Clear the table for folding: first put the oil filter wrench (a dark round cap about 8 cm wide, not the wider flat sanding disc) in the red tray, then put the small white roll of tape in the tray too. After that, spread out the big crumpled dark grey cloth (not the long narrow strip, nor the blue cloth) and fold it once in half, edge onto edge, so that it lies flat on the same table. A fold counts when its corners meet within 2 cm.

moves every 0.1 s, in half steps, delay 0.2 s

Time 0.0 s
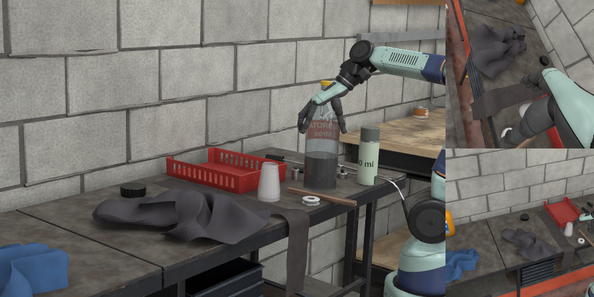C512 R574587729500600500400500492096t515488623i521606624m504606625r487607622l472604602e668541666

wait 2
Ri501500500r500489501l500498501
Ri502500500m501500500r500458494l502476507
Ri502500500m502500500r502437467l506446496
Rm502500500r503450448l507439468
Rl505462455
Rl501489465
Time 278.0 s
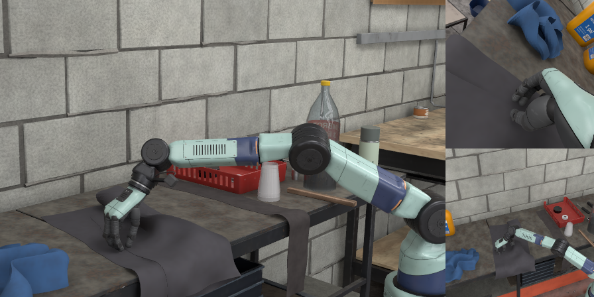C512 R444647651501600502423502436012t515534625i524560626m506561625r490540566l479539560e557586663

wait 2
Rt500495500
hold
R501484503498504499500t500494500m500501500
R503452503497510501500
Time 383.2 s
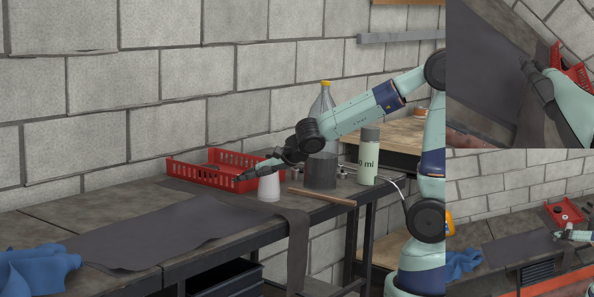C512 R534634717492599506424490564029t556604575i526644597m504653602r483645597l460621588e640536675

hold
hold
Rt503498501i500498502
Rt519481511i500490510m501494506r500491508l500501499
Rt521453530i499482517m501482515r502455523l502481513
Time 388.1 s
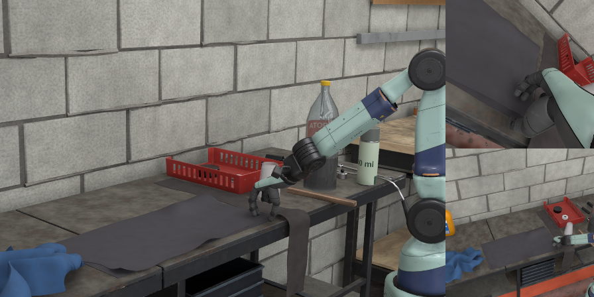C512 R534647717492600506424490564036t514521624i524572626m506573626r490540566l479539559e631537678

R502508501t501505500i500494499m500494499
R504508499t501504501i500494500m500494500
R507508498i500495500
R508508496t501504500m500498500
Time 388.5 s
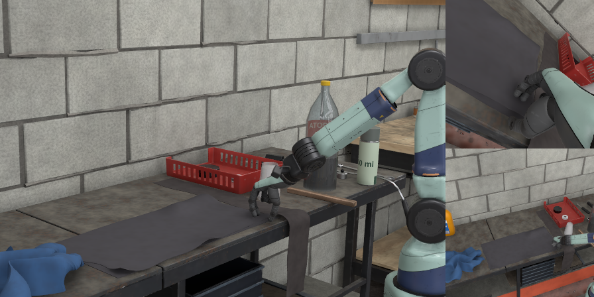C512 R534647717492600506424491564033t514522624i524569625m506570625r490540566l479539559e631537678

R508508496i500498499m500498499
Rt501510498i499495499m500494498r500500498l500500499
Rt502516496i499491498m500491497r500500497l500500497
Rt502518495i499490498m500491497r500500497
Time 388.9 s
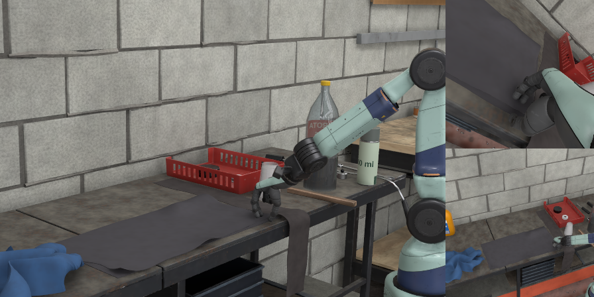C512 R535647716492600506424491564024t514527624i524565625m506566625r490540566l479539559e632537678

Rt500495502i501505501m500505502r500500501l500500502
Rt499489504i501508502l500500502
Rt499487504i501510502
Rt499488502i501508501m500504501l500500501
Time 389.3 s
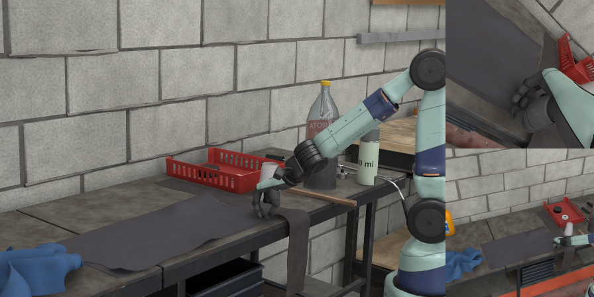C512 R535648716492599506424490564009t516537622i523560624m506561624r490540565l479539558e632537678

Rt500488502m500503500
Rt500487502i499500500
R502506501t500487502i500497500m500501500
Rt499487503m500499500
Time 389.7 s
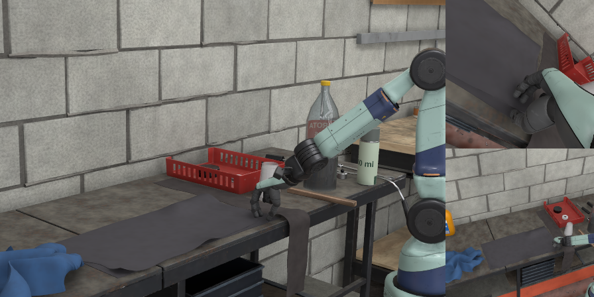C512 R535647716492599506424490564021t515532623i524570626m506567625r490540566l479539560e632537678

R501506503t499487503i500498500
R499506504t499487503
R498508506
R496508505t499487502
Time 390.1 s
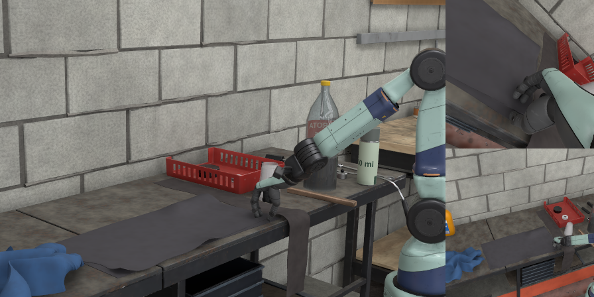C512 R534647716492599506424490564022t515529624i524567626m506567625r490540566l479539560e632537678

R498508506
R498510506t500489501
R498510506
hold
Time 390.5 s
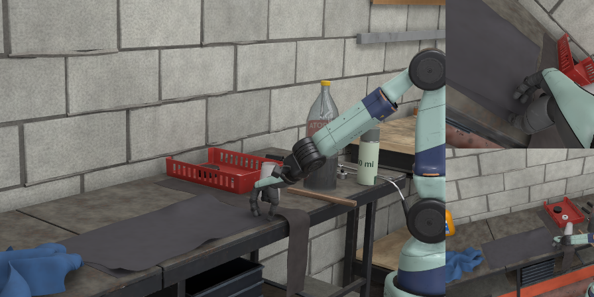C512 R533647717492599506424490564027t515525625i524567626m506567625r490540566l479539560e631537678

Rt500493500
Rt500495500
hold
Rt500497501
R504506501
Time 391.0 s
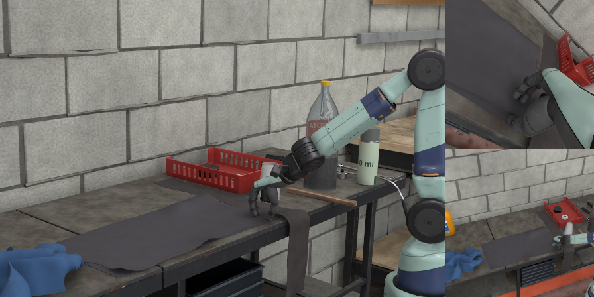C512 R533647718492600506424490564029t515523624i524567626m506567625r490540566l479539560e630537678

R504498501t500498501
R504488501t500499501
R502480501
R500476500t500501500
Rt500504499
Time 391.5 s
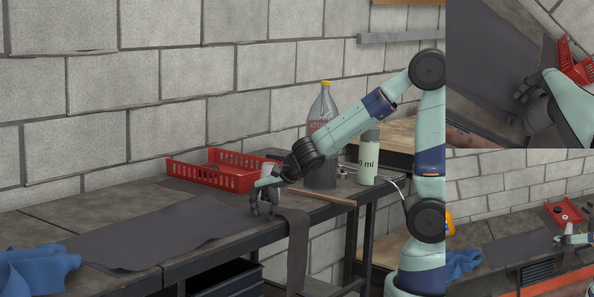C512 R533646718492600506424490564029t515523625i524567626m506567625r490540566l479539560e631537678

Rt500504499
hold
Rt500502500
hold
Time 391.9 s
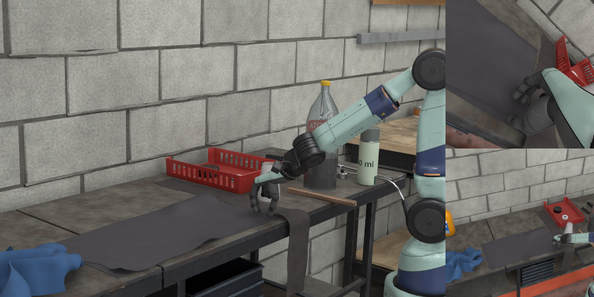C512 R533644718492599507424490564025t515527625i524567626m506567625r490540566l479539560e633537678

Rt500497500i500504500m500503500
R500500500498500495500t500496500m500504500
R500498500491500488500
R501500503487502483500t500498500
R502500501485500482500
R501500498488500487500
